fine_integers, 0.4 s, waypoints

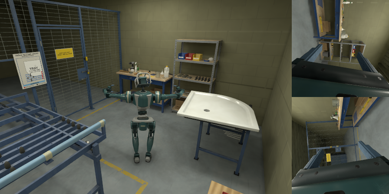R 590 -551 174, 85 51 -9, 1 -20 -98, 110. L 589 549 179, 86 -51 -9, -1 -20 98, 110. Base. Camera -2217 -47 1141, 93 0 -37, 1 -100 0
59026,-55137,17393,-15889,7256,-8996,11000,58879,54871,17869,15926,7257,9122,11000,0,0,0

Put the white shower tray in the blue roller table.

59054,-55099,17359,-15906,7190,-8953,11000,58909,54855,17807,15879,7218,9010,11000,4291,3556,-1477
